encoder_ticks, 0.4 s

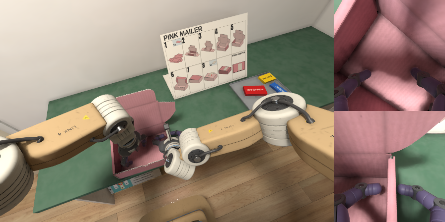R joints 60 12 -105 90 -34 -75 -130, 459 -95 25, 74 -4 -67, -5 -100 0, 23, tips 0 -20 130, 0 20 131. L joints 81 -13 -116 52 -65 5 -73, 419 45 25, 4 2 -100, 62 -78 1, 69, tips 0 45 145, 0 -40 145. Torso joints 553. Base. Camera 179 -48 610, 55 -12 -83, -31 -95 -7
2729,2182,855,3072,1661,1190,565,23,0,-20,130,0,20,131,2975,1901,725,2635,1304,2102,1216,69,0,45,145,0,-40,145,553,0,0,2048

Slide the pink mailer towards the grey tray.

2744,2184,840,3074,1668,1207,563,9,0,-14,130,0,11,131,3095,2017,764,3014,1257,1907,1295,40,0,28,130,0,-29,131,553,0,0,2048
